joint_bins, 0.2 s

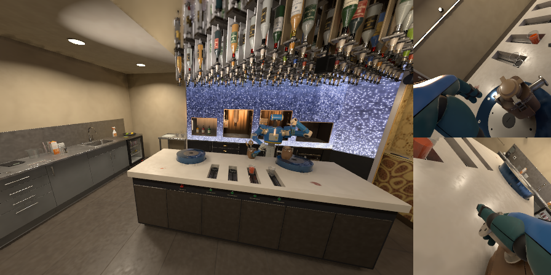R joints 70 40 -77 64 49 -89 109, 695 -271 996, -3 -3 -100, 39 -92 1, 0, tips 65 95 79, 23 81 105, 5 86 113. L joints 73 67 -21 119 79 -112 58, 488 206 1384, 0 0 -100, -100 0 0, 96, tips 15 12 123, 21 -106 124, 4 -106 125. Torso joints 748. Base. Camera 2800 -279 1786, -90 -36 -24, -37 93 2

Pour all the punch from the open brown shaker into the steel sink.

128 128 128 128 128 128 128 0 127 127 129 128 128 128 128 128 128 128 128 128 128 128 128 128 255 128 128 128 128 128 128 128 128 128 128 128 128 128
